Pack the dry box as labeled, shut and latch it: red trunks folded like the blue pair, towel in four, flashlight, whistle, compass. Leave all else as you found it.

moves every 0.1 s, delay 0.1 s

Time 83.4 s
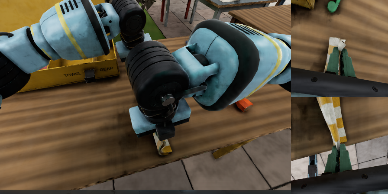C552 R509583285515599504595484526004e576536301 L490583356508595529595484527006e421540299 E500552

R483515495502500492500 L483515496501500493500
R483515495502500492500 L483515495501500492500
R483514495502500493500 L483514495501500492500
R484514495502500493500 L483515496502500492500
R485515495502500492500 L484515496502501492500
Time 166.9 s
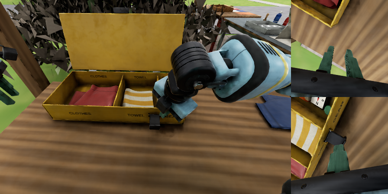C542 R513582321486595529559531426000e597541309 L394569327495599516524517405025e373538247 E486542

R493506492503508507500
R495503495503505505500
R498502497502503503500
R499501498
hold
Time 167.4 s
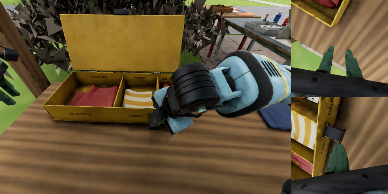C542 R509584317480591537545542421000e597544309 L394569327495598517524517405025e373538247 E486542

hold
hold
B500501496
B500504486
B501508473
B502513459
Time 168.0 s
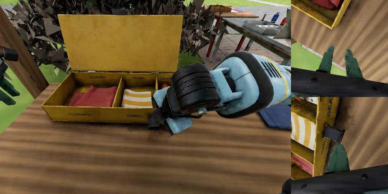C542 R509584317479591537544542421000e596544309 L394569327495598517524518405025e373538247 E486542

B503517446
B503519437
B504521431
B504522427
B504522427
